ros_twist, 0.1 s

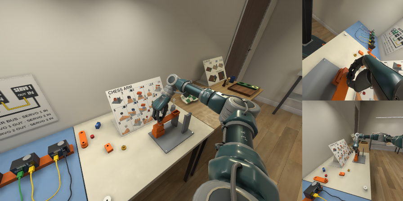R 443 -459 920, 0 0 -100, 14 99 0, 22, tips 15 26 124, 24 63 126, 6 63 125, -10 43 56, -22 42 51. Base. Head -44 33. Camera 116 -68 1369, 60 -58 -54, -70 -72 0

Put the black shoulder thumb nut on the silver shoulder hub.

twist: {linear: {x: -0.002, y: 0.000, z: -0.017}, angular: {x: 0.00, y: 0.00, z: 0.00}}
gripper: {position: 0.008}
thumb: {thumb_x: 0.000, thumb_y: 0.000, thumb_z: 0.000}
index: {index_x: 0.000, index_y: 0.000, index_z: 0.000}
middle: {middle_x: 0.000, middle_y: 0.000, middle_z: 0.000}
ring: {ring_x: 0.000, ring_y: 0.000, ring_z: 0.000}
little: {little_x: 0.000, little_y: 0.000, little_z: 0.000}
cmd_vel: {linear: {x: 0.000, y: 0.000}, angular: {z: 0.00}}
head: {pan: 0.00, tilt: 0.00}
